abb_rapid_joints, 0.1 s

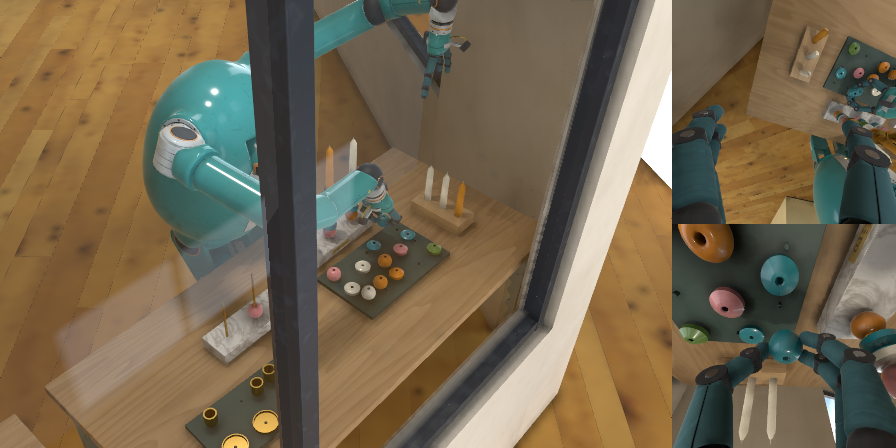R joints 86 30 -81 94 81 -55 -91, 425 104 88, 5 42 -91, -99 11 0, 29, tips 0 -23 146, 12 25 147, -12 22 146. L joints 94 81 -52 89 -76 115 -55, 445 367 394, 0 0 -100, 0 -100 0, 126, tips 0 75 145, 12 -74 147, -12 -74 147. Torso joints 479. Base. Camera 963 -1331 1432, -32 67 -67, 90 44 1
T_ROB_R: MoveAbsJ [86.4,29.7,-81.1,94.3,81.0,-55.1,-90.8], vmax, fine, tool0;
T_ROB_R: g_MoveTo 28.9;
T_ROB_R: Set_thumb [0.0,-22.6,145.7];
T_ROB_R: Set_index [11.5,24.6,146.6];
T_ROB_R: Set_middle [-11.5,22.2,146.5];
T_ROB_L: MoveAbsJ [93.9,81.0,-51.8,88.9,-76.3,115.1,-55.5], vmax, fine, tool0;
T_ROB_L: g_MoveTo 126.1;
T_ROB_L: Set_thumb [0.0,75.1,145.4];
T_ROB_L: Set_index [11.5,-74.1,146.5];
T_ROB_L: Set_middle [-11.5,-74.1,146.5];
Set_torso [479.2];
Set_base [0.0,0.0,0.0];

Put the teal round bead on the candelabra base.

T_ROB_R: MoveAbsJ [86.5,34.8,-79.9,99.5,82.5,-56.1,-92.0], vmax, fine, tool0;
T_ROB_R: g_MoveTo 14.2;
T_ROB_R: Set_thumb [0.0,-12.6,142.7];
T_ROB_R: Set_index [11.5,16.7,144.6];
T_ROB_R: Set_middle [-11.5,15.3,144.5];
T_ROB_L: MoveAbsJ [93.9,80.9,-51.8,89.0,-76.3,115.2,-55.4], vmax, fine, tool0;
Set_base [0.1,0.0,0.0];
